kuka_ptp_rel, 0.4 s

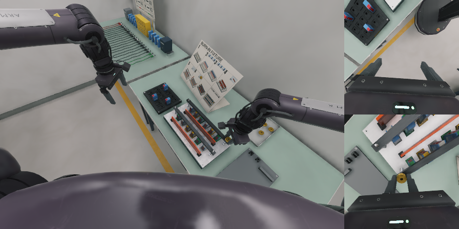R joints 94 64 -116 120 -69 -10 46, 373 -263 117, 0 0 -100, 99 14 0, 28. L joints 127 45 -132 97 -72 23 37, 509 284 272, -1 -1 -100, -99 16 0, 110. Torso joints 851. Base. Camera 127 5 698, 54 4 -84, 7 -100 0

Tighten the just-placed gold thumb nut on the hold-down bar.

R: PTP_REL {A1 0.03, A2 -0.18, A3 0.22, A4 -0.33, A5 0.03, A6 0.12, A7 -0.11}
R: GRIP(23.8)
L: PTP_REL {A1 -0.08, A2 -0.09, A3 -0.02, A4 -0.16, A5 0.04, A6 0.05, A7 -0.06}
